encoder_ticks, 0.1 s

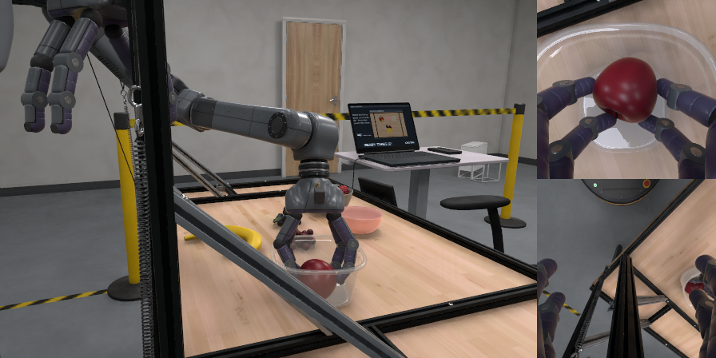R joints 56 25 -64 127 70 -115 0, 451 30 348, 0 0 -100, 0 100 0, 151, tips 22 -87 176, 22 87 176, -22 87 176, -22 -87 176. L joints 16 42 -29 90 58 -73 43, 634 308 44, 14 -30 -94, -91 -42 0, 63, tips 22 40 176, 22 -42 175, -22 -21 175, -22 23 175. Torso joints 755. Camera 858 -335 374, -44 87 -22, 90 44 -1
2689,2335,1322,3491,2846,738,2048,151,22,-87,176,22,87,176,-22,87,176,-22,-87,176,2232,2524,1718,3073,2707,1222,2540,63,22,40,176,22,-42,175,-22,-21,175,-22,23,175,755

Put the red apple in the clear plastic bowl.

2689,2335,1322,3491,2846,738,2048,151,22,-87,176,22,87,176,-22,87,176,-22,-87,176,2232,2524,1718,3073,2707,1222,2540,78,22,53,176,22,-51,175,-22,-25,174,-22,27,174,755
